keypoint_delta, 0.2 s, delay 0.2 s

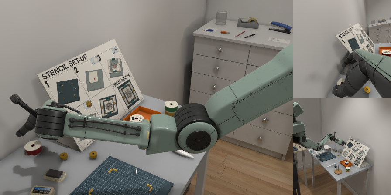R -363 515 722, -73 63 25, 32 0 95, 50, tips 19 9 149, 20 103 150, 8 52 89, -13 49 79. Camera 658, 0 50 86, 100 0 0

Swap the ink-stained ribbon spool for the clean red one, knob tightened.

R500538500498499496501499504t500500500i500500500m500500500r500500500
